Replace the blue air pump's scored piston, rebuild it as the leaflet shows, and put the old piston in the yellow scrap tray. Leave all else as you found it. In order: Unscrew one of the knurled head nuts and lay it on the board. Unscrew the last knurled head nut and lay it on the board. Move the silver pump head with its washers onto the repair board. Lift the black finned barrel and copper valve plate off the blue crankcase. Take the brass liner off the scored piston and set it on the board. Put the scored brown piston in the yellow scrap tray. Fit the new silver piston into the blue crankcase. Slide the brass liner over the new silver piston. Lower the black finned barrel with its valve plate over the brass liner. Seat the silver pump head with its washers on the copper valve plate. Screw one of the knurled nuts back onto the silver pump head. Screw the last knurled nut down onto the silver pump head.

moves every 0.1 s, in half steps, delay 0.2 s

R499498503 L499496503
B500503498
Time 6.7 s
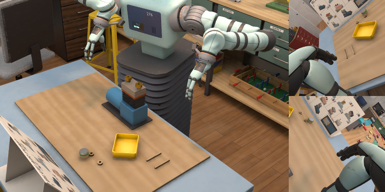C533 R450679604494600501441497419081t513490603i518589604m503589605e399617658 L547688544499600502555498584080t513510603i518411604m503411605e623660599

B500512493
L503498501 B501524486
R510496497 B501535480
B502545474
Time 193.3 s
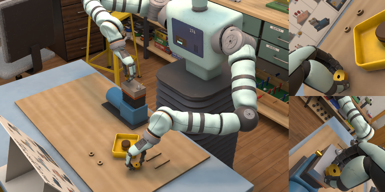C533 R482690575495600497538499407021t514524604i517558605m504557605e441634658 L492734492500600502587499549021t513478604i517445605m503444605e587692508

R499500503497608499500
R499500503500612500500
R499498503501614502500t499512497m500496499e547434404
R499498503501614502500t498512497i500491498
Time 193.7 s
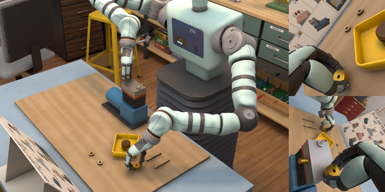C533 R483690575495600500457498410021t515523604i517558605m504556605e445624649 L492734492500600502587499549021t513478604i517445605m503444605e587692508

R499498503499584504500t499506499i500496499m500499500
Rt500501500i500501500m500501500
R497500505500476500500t501500500i500502500m500501500
R497500505499422498500t501499500i500503500m500502500
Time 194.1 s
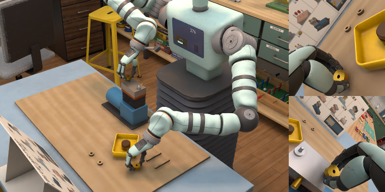C533 R484690574495600503414497449023t514521605i517557605m504556605e455612634 L492734492500600502587499549021t513478604i517445605m503444605e587692508

R497500505499394498500t500499500i500503500m500503500
R499498504500386500500t500497499i500504500m500504500
R501496504498386501500t499495499i500504500m500505500
R503494501497392499500t498496500
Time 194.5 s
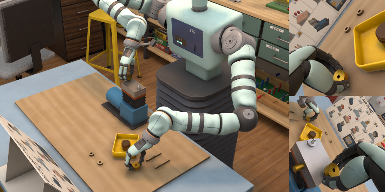C533 R483690576494600501468499405028t515520605i517561605m504559605e444626651 L492734492500600502587499549021t513478604i517445605m503444605e587692508

R502496499497394499500t498497500e485546532
R499496498497392499500e485568505
R497496499497390497500t499505500i500496500m500495500
R500496500499388496500i500490500 Lt500485495m501505499
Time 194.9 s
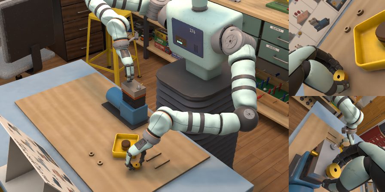C533 R481690575495600497556500417035t513516604i517564605m504563605e440636658 L492734492500600502587499549021t513478604i517445605m503444605e587692508

R502496499499386498500i500495500
R503496501499384498500t500504500i500501500m499500500
R503496501499402498500t500504500m500501500
R501496502499448498500t500499500i500498500m500499500
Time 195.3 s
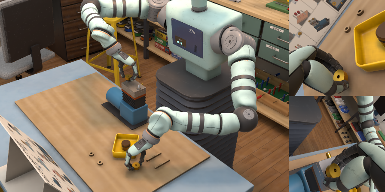C533 R480690573502600495599498488026t513521604i517561605m503559605e441647645 L492734492500600502587499549021t512477604i518445605m504443605e587692508

R499498504500502500500t500504499i500493499m500497499
R501498504501560502500t500509497i500490498m500495498
R501498504499600503500t501513497i500490498m500495499e483480572
R499496503498614501500i500492498m500496499
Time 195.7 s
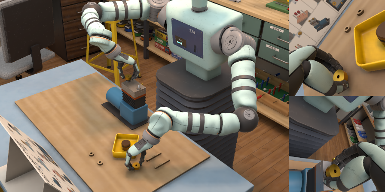C533 R481690573500600495596498471022t513523604i518557605m503557605e441647644 L492734492500600502587499549021t512477604i518445605m504443605e587692508

R499496503498614501500i500492498m500496499
R499496503498610501500i499491498
R498496501497608499500
R499498503497606499500
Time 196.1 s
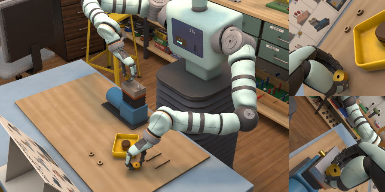C533 R481690575496600497551499414021t513524604i518558605m503557605e440636658 L492734492500600502587499549021t512477604i518445605m504443605e587692508

R499498503498606501500 Lt502485496m500507498
R499496503498608501500
R499496503498612501500
R498498501499616503500
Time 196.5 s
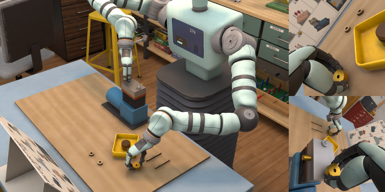C533 R483690575495600500472499404021t514524604i518558605m503557605e443626652 L492734492500600502587499549021t512477604i518445605m503443605e587692508

R499498503499610503500t499509497i499492498m500498499
R499496503499570503500t500504499i500498499m500499500
R499496503499518503500t500501500i500501500m500501500
R497498505500458500500t501500500i500503500m500502500
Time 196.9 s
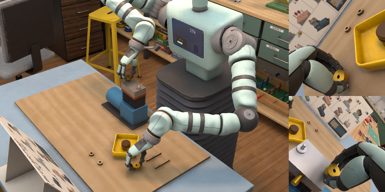C533 R484690574495600503414497448022t514522604i518557605m503556605e455613634 L492734492500600502587499549021t512478604i518445605m503443605e587692508

R499498504500410500500t501500500i500503500m500503500
R499498504499390498500t500499500i500503500m500504500
R499498504499386498500t499495500i500505500m500505500
R499496503497388499500i500504500
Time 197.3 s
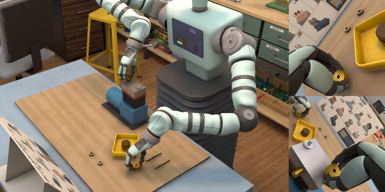C533 R483690575494600502454499411026t515521605i518560605m503559605e445624647 L492734492500600502587499549021t512478604i518445605m503443605e587692508

R500496500497392499500t498495500i500502500
R502496499497392499500m500501501e484558524
R500494500497388497500t498502500i500499500
R498496501497386497500t499506500i500493500m500496501 Lt503485496
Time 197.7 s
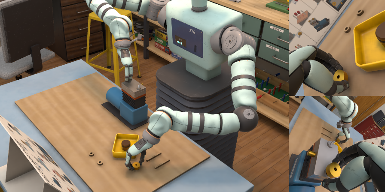C533 R481690575495600498534500406035t514516605i518564605m503563605e440635658 L492734492500600502587499549021t512478604i518445605m503443605e587692508

R500496500497384497500i500495500m500495500
R502496499499384496500t500505500i500495500m500494500
R502496499499386498500t500501500i500499500m500499500
R502496499497420499500t500504499i500497499m501498499
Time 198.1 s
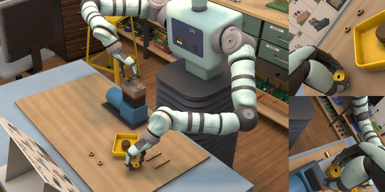C533 R480690574500600495594498466026t513521605i518560605m503559606e441646647 L492734492500600502587499549020t514478604i518445605m503444605e587692508

R500496500497466499500t501508498i500494499m501497499
R501496504500524500500t501513496i500492498m500496498
R501498504501580502500
R499498504498608501500t501513497i499492498m500495499 Lt500485496
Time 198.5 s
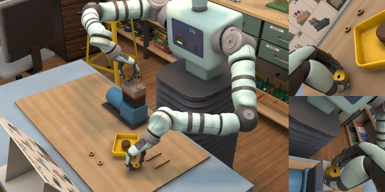C533 R480690573502600495600498492023t513523604i518558605m504558605e442647642 L492734492500600502587499549020t514478604i518445605m503444605e587692508

R499496504498614501500
R501496502498612501500t502512497
R500498500498608501500i499491498
R499498503497606499500
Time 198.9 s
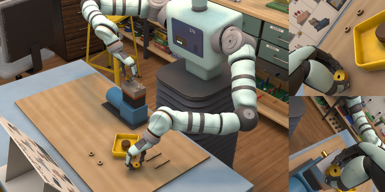C533 R481690575496600497552499415022t513524604i518558605m503557605e440640657 L492734492500600502587499549020t514478604i518445605m503444605e587692508

R499498503497604499500
R499498503498606501500
R499498503499610503500
R501498502498614501500
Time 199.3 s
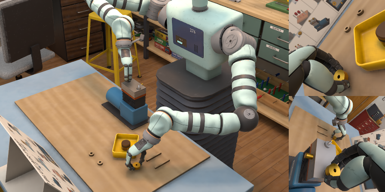C533 R483690576495600500474499403021t514524604i518559605m503557605e442629655 L492734492500600502587499549020t514478604i518445605m503444605e587692508

R500498500498616501500e562422395
R498496501499598503500 Lt499485496
R499496503501554504500
R499496503501516502500
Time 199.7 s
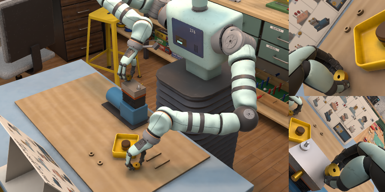C533 R484690575495600503415497448021t513523604i518557605m503555605e453615635 L492734492500600502587499549020t513478604i518445605m503444605e587692508

hold
hold
Rt500513496m500499499
hold
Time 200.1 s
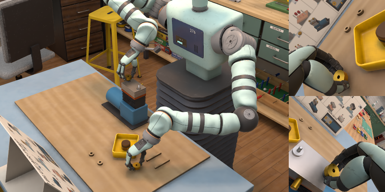C533 R484690575494600503413497450021t513522604i518557605m503555605e455613633 L492734492500600502587499549020t512478604i518446605m503444605e587692508

hold
hold
R499498503499498498500t500510498i500495499
R499498503499488498500t500503500i500499500m500499500
R501498502501448497500t500499500i500501500m500501500
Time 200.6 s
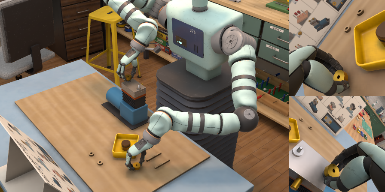C533 R484690575494600503414497448022t513522604i518557605m503555604e455613633 L492734492500600502587499549020t512478604i518446605m503444605e587692508

R501498502501408497500t500499500i500501500m500502500
R499498504499390498500t500498500i500502500m500502500
R499498504499386498500t500498500i500503500m500503500 Lt501484495i499508498
R501498504499388498500t500495500i500505500m500505500
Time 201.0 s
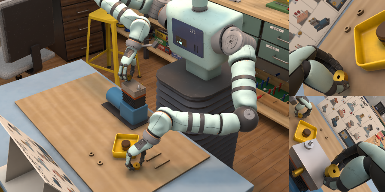C533 R483690575494600501466499406026t513520605i518560605m503557605e445625648 L492734492500600502587499549020t512478604i518446605m503444605e587692508

R501496502497392499500t500496500i500504500m500505501
R500496500497392499500i500504500e486560521
R499496498499390496500t500503500i500498500m500499501
R499496498499386496500t500506500i500495500m500495500 Lt501486496
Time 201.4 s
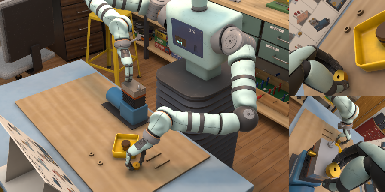C533 R481690575494600497537500407034t513516605i518564605m503562605e440636658 L492734492500600502587499549020t512477604i517445605m503443605e587692508

R502496499499386496500i500494500m500494500
R504496501499386496500t499505500i500499500m500494500
R503496501499388496500t500501499i500498499m500499499
R501496502499424498500t500504499i500496499m501498499
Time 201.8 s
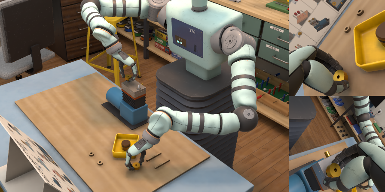C533 R480690573500600495595499468025t513522605i518560606m503558606e441647647 L492734492500600502587499549020t513477604i517445605m503444605e587692508

R501496502500472500500t501509497i500493498m501497498
R501496504500532500500t501511498i499493499
R501498504501584502500t500507498i499496499
R499498504500610500500t501509498i499495499m500496499
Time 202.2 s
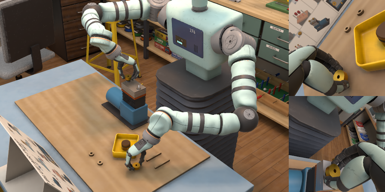C533 R480690573501600495598498482022t513523604i518558605m504558605e442648642 L492734492500600502587499549020t513477604i517445605m503444605e587692508

R499496503500616500500t501510498i500493499
R499496503498614501500t501511497i500492498
R501498502497612499500m500495498
R501498502497610499500
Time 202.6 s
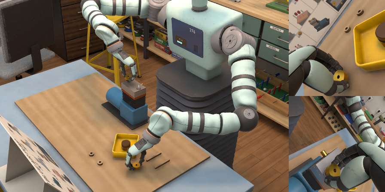C533 R481690575495600497550500413022t513524604i518559605m504558605e440640657 L492734492500600502587499549020t513477604i517445605m503444605e587692508

R501498502497606499500
R501498502498608501500m500496499
R501496502498612501500
R501496502498614501500
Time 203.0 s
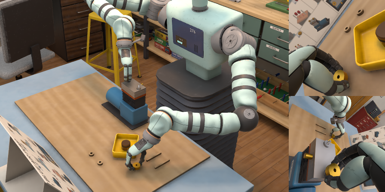C533 R483690576494600500480499402021t513524604i519559605m503557605e442630654 L492734492500600502587499549020t513477604i517445605m503444605e587692508

R500498500498616501500
R500496500499588503500t500506499i499496500m500499500
R499496503501540502500t501501500i500501500m500501500
R499498503500482500500t501500500i500502500m500502500
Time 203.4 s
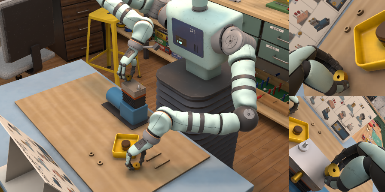C533 R484690575495600503415497448022t512522604i518558605m503556605e453616635 L492734492500600502587499549020t513477604i517445605m503444605e587692508

R499498503500428500500t502500500i501503500m500503500
R499498504501396497500t501499500i500503500m500503500
R499498504501386497500t500499499i500504500m500504500
R501498502499388498500t500497499i500502500 Lt500487496i500508498m501507497
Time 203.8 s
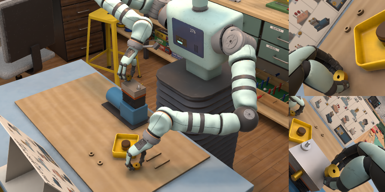C533 R483690575494600502447498415026t514521604i519560605m503558605e445625646 L492734492500600502587499549020t513477604i517445605m503444605e587692508

R501498502497392499500t500496500m500503500
R501496502497394499500
R500494500497394497500t499497501i499500501 Lt501485496
R499496498499392496500t499503500i499497500m500497500
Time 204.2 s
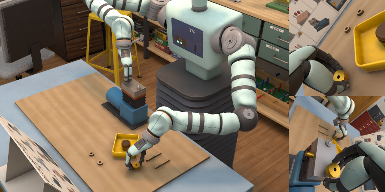C533 R481691576494600498527500404032t513517604i519562605m503562605e440635658 L492734492500600502587499549021t512478604i517445605m504444605e587692508

R500496500499388496500t499505500i499496500m500496500
R502496499499386496500t500505500i500494500
R502496499499386496500t500504500i500499500m500501500
R503496501499400496500t500504500i500501500
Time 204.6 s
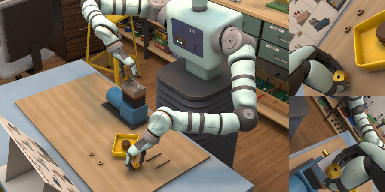C533 R480690574499600495590499456027t513520604i518561605m503560605e440645650 L492734492500600502587499549021t513478604i517445605m504444605e587692508

R503496501499442498500t501500500i500497499m501500500
R503496501500494500500t500504499i500494499m500497500
R501496504501554502500t501509497i500491498m500495499
R499496504500598500500t501512497i499491498m500495499e482482570
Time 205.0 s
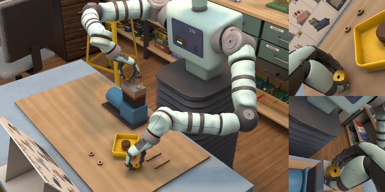C533 R480690573502600495600498492024t513522604i518558605m503559605e442648640 L492734492500600502587499549020t513478604i517445605m504444605e587692508

R499496503500614500500
R499496503498614501500t502511497i499491498
R499496503496610499500m500496499
R499496503497608499500
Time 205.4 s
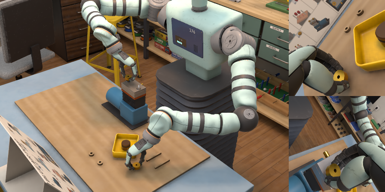C533 R481690575496600496561499421022t513524604i518558605m503558605e440641655 L492734492500600502587499549020t513478604i517445605m504444605e587692508

R501496502497606499500
R501496502498604501500
R501498502498608501500
R500498500498614501500
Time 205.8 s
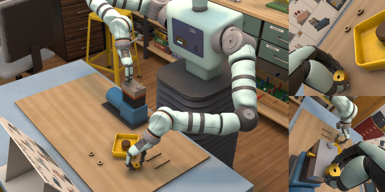C533 R483690575494600500485499401021t514524604i518558605m503557605e442629656 L492734492500600502587499549020t513478604i517445605m504444605e587692508

R498496501498616501500
R499496503498612501500t499510498i499492498m500499500
R499496503499574503500t500504499i500497499
R499496503501524502500t500501500i500501500m500501500
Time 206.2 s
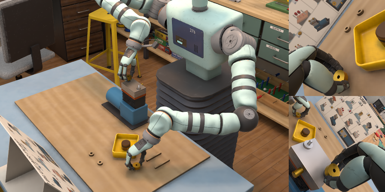C533 R484690575495600503421498439022t514522604i518557605m503556604e452616637 L492734492500600502587499549020t513478604i517445605m504444605e587692508

R497498505500464500500t501500500i500502500m500502500
R497498505500414500500t501500500i500503500m500503500
R497498505502392499500t500499499i500503500m500503500
R499498504499386498500t500497499i500504500m500504500
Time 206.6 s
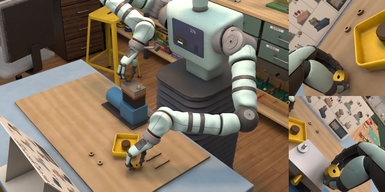C533 R484690575494600502435498424025t514521604i518559605m503558605e448620642 L492734492500600502587499549020t513478604i517445605m504444605e587692508

R501498504497388499500
R503496501497390499500t500497500
R502496499499392498500e486552523
R499496498499392496500
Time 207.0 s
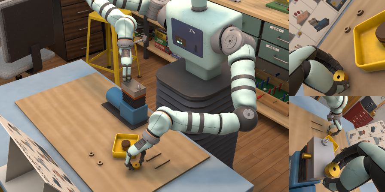C533 R482691576494600498514499401032t514518604i518563605m503562605e441631658 L492734492500600502587499549020t513478604i517445605m504444605e587692508

R500498500499390496500t499499500m500501500 Lt502484496
R502496499497388497500
R502496499499386496500t499503501i500495501m500496501
R504496501499384498500t499503501i500495500
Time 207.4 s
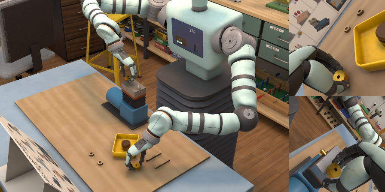C533 R480690574498600495583499444033t514517604i518563605m503562605e440644653 L492734492500600502587499549020t513478604i517445605m504444605e587692508

R504496501499410498500t499503501i500495500 Lt501486496
R504496499499458498500t499504500i500494500m501501500 Lt501487496i500507498m500506498
Rt500505500i500499500 Lt501488496
R499496504500498500500t500503499i499498499m500498499 Li500506498
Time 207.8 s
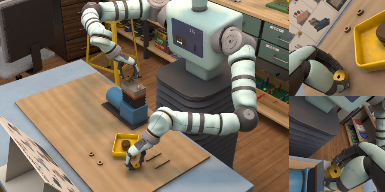C533 R481690572503600495600497503026t513520605i518558606m503559606e443648639 L492734492500600502587499549020t514478604i518445605m504444605e587692508

Rt501507498i499495498m500495499 Li499507498
R501498502t501510497i499492498m500493499 Lt500485496i499508498
R501498502500528500500t501508498i500493498m500496499
R501498502500574500500t500508498i500493498m500496499
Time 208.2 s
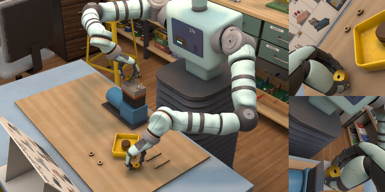C533 R480690573503600495600497504023t513522604i517558605m503558605e443647639 L492734492500600502587499549021t514478604i517445605m504444605e587692508

R499498503501604502500t500509498i500492498
R499496503498614501500t500511497m500496499
R499496503498614501500t501511497i499491498
R499498503497610499500
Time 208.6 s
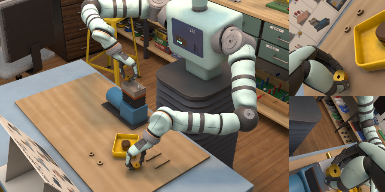C533 R481690574497600496572499430021t512523604i519557605m503557605e440644653 L492734492500600502587499549020t513478604i517445605m503444605e587692508

R499498503497606499500i499490497m500495498
R499496503498604501500
R499498503498606501500
R499498503498610501500
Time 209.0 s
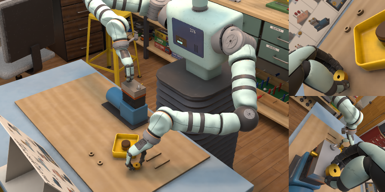C533 R482691575495600498509499400021t513523604i519557605m503557605e441632658 L492734492500600502587499549020t513478604i517445605m503444605e587692508

R499498503498614501500
R499498503499616503500
R499496503499602503500t500508498i499493498m501498499
R497496503499558503500t500503500i500498500m500499500
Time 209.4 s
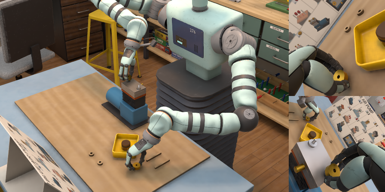C533 R484691575495600502430498428021t514523604i519557605m503556605e448620640 L492734492500600502587499549020t513478604i517445605m503444605e587692508

R497496503501506502500t500501500i500501500m500501500
R497496505500448500500t501500500i500502500m500502500
R499498504499406498500t500499499i500503500m500503500
R499498504499388498500t500499499i500503500m500504500e445570599
